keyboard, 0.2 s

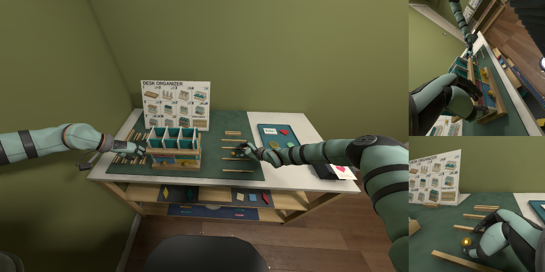R 179 591 448, -77 64 8, 11 0 99, 21, tips 13 16 104, 13 62 105, 5 36 63. L -275 458 317, 0 99 17, -96 5 -27, 20, tips 12 -23 105, 18 -56 105, 4 -56 105. Base. Camera 1435, 0 72 69, 100 0 0

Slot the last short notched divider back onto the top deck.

R> a3 f4 x1 L> x1
